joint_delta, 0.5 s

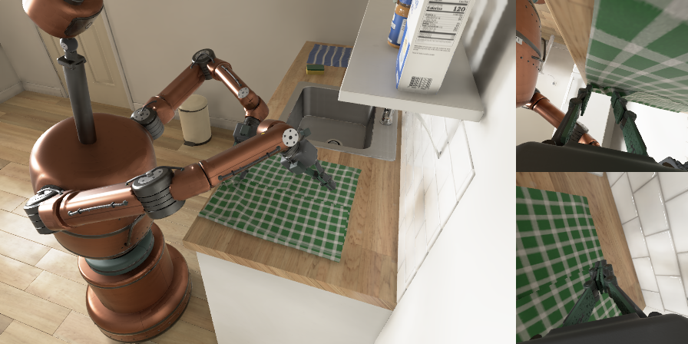R joints 126 23 -84 44 -95 62 -36, 865 151 996, 68 18 -71, 73 -7 68, 0. L joints 103 100 -79 121 165 -51 -70, 533 162 945, 0 -89 -45, 100 0 0, 45. Torso joints 176. Camera 895 -621 1721, -25 70 -67, 95 33 -1

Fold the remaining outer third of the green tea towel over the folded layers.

R501504499508499501505540 L429522596474499448518504
